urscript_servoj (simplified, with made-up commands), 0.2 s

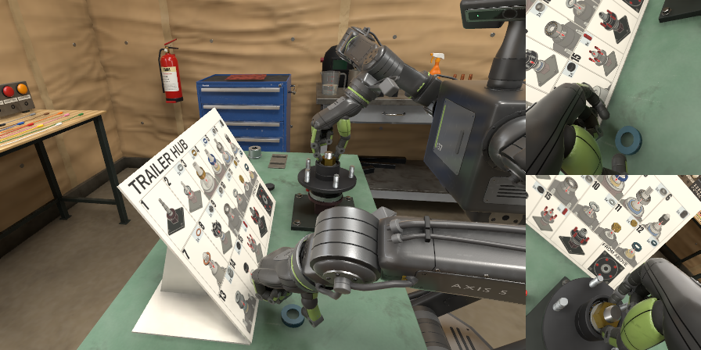R joints 120 7 -92 108 -98 84 -86, 390 86 162, -1 0 -100, 99 15 -1, 13, tips 8 26 124, 15 65 125, 7 44 66, -10 42 58, -21 41 53. L joints -49 99 43 94 122 -56 -42, 446 409 36, -4 -4 -100, -72 69 0, 29, tips 16 -16 107, 16 -78 108, 6 -43 74, -10 -40 66, -22 -39 60. Torso joints 322. Base. Camera 428 748 423, 16 -89 -43, -99 -17 -2
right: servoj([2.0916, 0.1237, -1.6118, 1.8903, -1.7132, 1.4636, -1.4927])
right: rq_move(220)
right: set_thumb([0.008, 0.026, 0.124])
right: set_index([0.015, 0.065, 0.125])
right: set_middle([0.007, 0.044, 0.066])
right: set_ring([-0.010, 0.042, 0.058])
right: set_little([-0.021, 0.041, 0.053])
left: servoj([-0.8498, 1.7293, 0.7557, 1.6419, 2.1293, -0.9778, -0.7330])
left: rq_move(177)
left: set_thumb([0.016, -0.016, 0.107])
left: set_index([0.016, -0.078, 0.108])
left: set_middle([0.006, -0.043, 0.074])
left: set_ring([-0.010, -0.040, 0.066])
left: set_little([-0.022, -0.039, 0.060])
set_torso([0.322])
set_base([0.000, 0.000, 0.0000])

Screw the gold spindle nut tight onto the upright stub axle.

right: servoj([2.0948, 0.1221, -1.6116, 1.8878, -1.7090, 1.4713, -1.4841])
right: rq_move(254)
right: set_thumb([0.008, 0.025, 0.124])
right: set_index([0.016, 0.066, 0.125])
right: set_middle([0.007, 0.044, 0.067])
right: set_ring([-0.010, 0.042, 0.059])
right: set_little([-0.021, 0.041, 0.054])
left: servoj([-0.8768, 1.7335, 0.7402, 1.6435, 2.1376, -0.9383, -0.7526])
left: set_little([-0.021, -0.039, 0.060])
set_base([0.000, 0.000, -0.0001])
